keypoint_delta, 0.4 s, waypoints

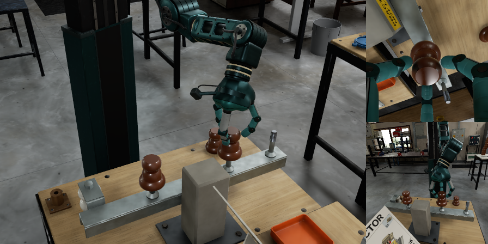R 130 627 873, 2 100 5, 46 -5 89, 50, tips 0 -34 152, 28 16 152, -29 17 152. Base. Camera 878, 1 56 83, 100 -1 0

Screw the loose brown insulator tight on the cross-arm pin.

R506501491532503504446493528t500498501i502502500m497501501 B500500500
